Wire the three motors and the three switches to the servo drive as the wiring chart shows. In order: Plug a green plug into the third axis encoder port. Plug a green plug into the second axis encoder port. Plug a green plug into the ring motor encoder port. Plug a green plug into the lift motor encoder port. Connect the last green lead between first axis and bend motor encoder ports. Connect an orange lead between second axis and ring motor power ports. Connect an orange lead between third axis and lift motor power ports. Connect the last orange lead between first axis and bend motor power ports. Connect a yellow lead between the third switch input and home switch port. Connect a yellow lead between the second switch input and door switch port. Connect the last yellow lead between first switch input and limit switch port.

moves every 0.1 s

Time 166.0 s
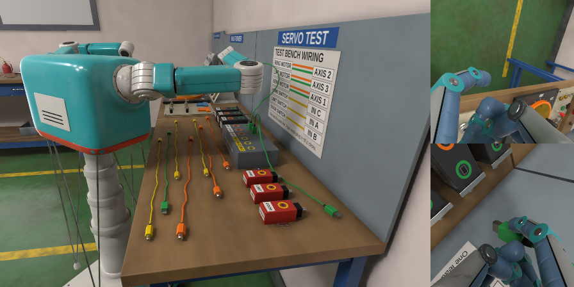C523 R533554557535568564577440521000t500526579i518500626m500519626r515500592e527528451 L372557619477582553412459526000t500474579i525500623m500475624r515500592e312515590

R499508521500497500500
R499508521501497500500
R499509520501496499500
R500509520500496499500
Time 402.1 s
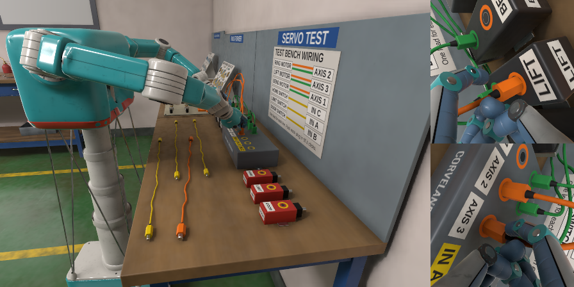C523 R527584488548565559584446490000t500525578i514500624m500514623r515500592e472523395 L514584570565564460424554463000t500474579i528500623m500473624r515500592e423512619

Rt500498506i506500500m500506500
Ri506500499m500506499
Ri506500499m500507499
R499498501t500498507i508500500m500509501
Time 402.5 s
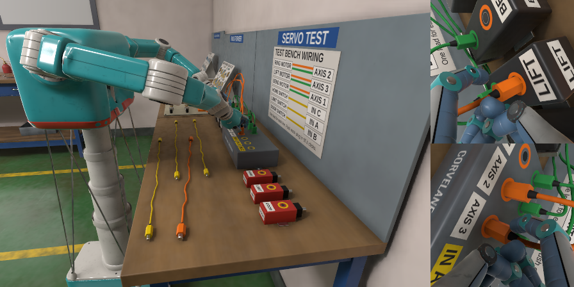C523 R527584488548565558584447490000t500526578i521500623m500522622r516500592e472524396 L514584570565565460424554463000t500474579i528500623m500473624r515500593e423513619

Ri508500501m500506501
Ri504500501
Ri502500500
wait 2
R495494495501501499500 L494494503
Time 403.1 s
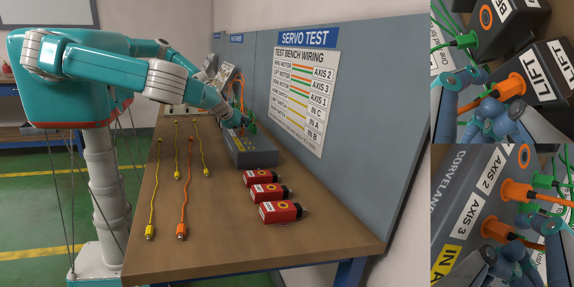C523 R527584488548565558584447490000t500526578i527500624m500526623r515500592e472524396 L514584570565565460424554463000t500474579i528500623m500473624r515500592e423512619

R490489489t500498506 L487490507
R484484482500500499500 L479485511
R480480479498499500500 L474481514502501501500
R479478478493498501500t500498507 L472478517506503503500
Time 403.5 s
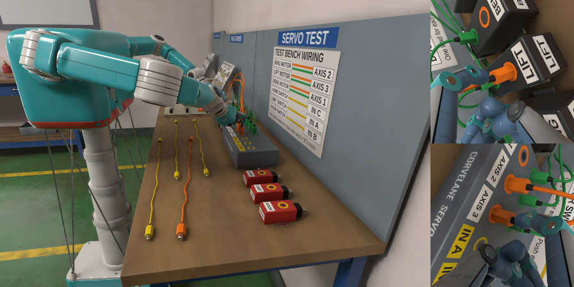C523 R521578481549565558584446490000t500526578i527500624m500526623r516500592e470521386 L506578575565565461424554464000t500474578i528500623m500473624r515500593e415506623

R479476479488496503500 L472477519511505505500
R481478481485495504500e501454496 L475478516514506507500
R483483482485496505500t500497506 L479482511514506508500
R484489477484496505500 L482488504514506508500
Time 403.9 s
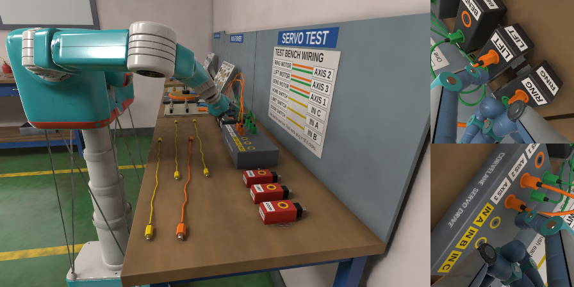C523 R512570472542578546586450506000t500526579i527500624m500526623r515500592e469504382 L495570582555578470416551480000t500474579i528500623m500472624r515500592e406496624

R485493472484496505500 L484493498515506508500
R485495469484496505500 L485496492515505508500
R485497466484496505500t500498506e493479493 L487498486515505507500
R486499464484496504500 L489499482515506507500
